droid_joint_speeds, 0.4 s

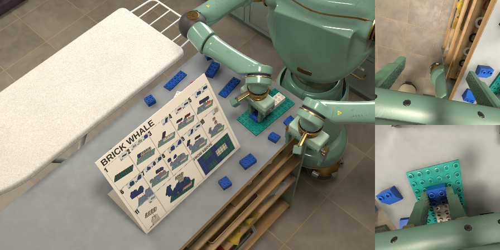R joints 111 19 -95 102 128 -104 131, 483 -38 876, -1 0 -100, -29 -96 1, 30. L joints 112 35 -92 94 133 -113 85, 554 165 914, -1 1 -100, -20 -98 0, 110. Torso joints 199. Base. Camera 1298 337 2179, -42 -36 -83, -54 84 -8

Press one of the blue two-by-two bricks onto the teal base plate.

[-0.02, 0.01, -0.01, 0.02, -0.04, 0.02, 0.00, 1.00, 0.00, 0.00, 0.00, 0.00, 0.00, 0.00, 0.00, 0.00, 0.000, 0.000, 0.000, 0.000]
